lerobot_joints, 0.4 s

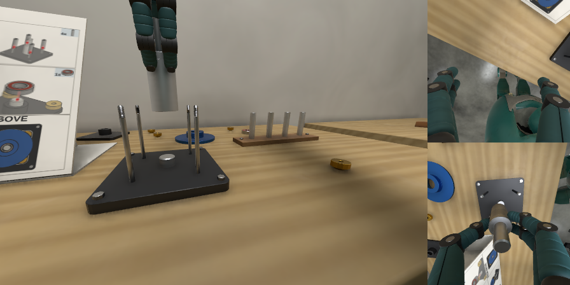R joints 135 73 -81 124 -61 90 104, 376 -143 157, 1 -1 -100, -91 42 -1, 27, tips 0 -22 145, 12 22 146, -12 23 147. L joints 120 72 -55 129 -58 102 1, 330 150 178, 0 0 -100, 0 -100 0, 126, tips 0 75 145, 12 -74 147, -12 -74 147. Torso joints 405. Base. Camera 170 -60 102, 74 -62 -26, -65 -76 0
{"right_j1.pos": 135.3, "right_j2.pos": 73.3, "right_j3.pos": -80.9, "right_j4.pos": 123.6, "right_j5.pos": -61.0, "right_j6.pos": 90.2, "right_j7.pos": 104.2, "right_grip.pos": 21, "right_thumb_x.pos": 0.0, "right_thumb_y.pos": -21.8, "right_thumb_z.pos": 145.1, "right_index_x.pos": 11.5, "right_index_y.pos": 21.8, "right_index_z.pos": 146.4, "right_middle_x.pos": -11.5, "right_middle_y.pos": 22.9, "right_middle_z.pos": 146.5, "left_j1.pos": 120.4, "left_j2.pos": 72.1, "left_j3.pos": -54.5, "left_j4.pos": 129.2, "left_j5.pos": -57.6, "left_j6.pos": 102.0, "left_j7.pos": 0.8, "left_grip.pos": 100, "left_thumb_x.pos": 0.0, "left_thumb_y.pos": 75.1, "left_thumb_z.pos": 145.4, "left_index_x.pos": 11.5, "left_index_y.pos": -74.1, "left_index_z.pos": 146.5, "left_middle_x.pos": -11.5, "left_middle_y.pos": -74.1, "left_middle_z.pos": 146.5, "t1.pos": 404.9, "forward.pos": 0.0, "left.pos": 0.0, "turn_left.pos": 0.0}

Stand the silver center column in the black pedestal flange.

{"right_j1.pos": 134.1, "right_j2.pos": 72.8, "right_j3.pos": -82.8, "right_j4.pos": 126.2, "right_j5.pos": -62.7, "right_j6.pos": 86.5, "right_j7.pos": 105.0, "right_grip.pos": 10, "right_thumb_x.pos": 0.0, "right_thumb_y.pos": -0.9, "right_thumb_z.pos": 136.7, "right_index_x.pos": 11.5, "right_index_y.pos": 5.3, "right_index_z.pos": 140.7, "right_middle_x.pos": -11.5, "right_middle_y.pos": 5.3, "right_middle_z.pos": 140.8, "left_j1.pos": 120.3, "left_j2.pos": 72.1, "left_j3.pos": -54.5, "left_j4.pos": 129.3, "left_j5.pos": -57.7, "left_j6.pos": 101.9, "left_j7.pos": 0.7, "left_grip.pos": 100, "left_thumb_x.pos": 0.0, "left_thumb_y.pos": 75.1, "left_thumb_z.pos": 145.4, "left_index_x.pos": 11.5, "left_index_y.pos": -74.1, "left_index_z.pos": 146.5, "left_middle_x.pos": -11.5, "left_middle_y.pos": -74.1, "left_middle_z.pos": 146.5, "t1.pos": 405.2, "forward.pos": 0.0, "left.pos": 0.0, "turn_left.pos": 0.0}
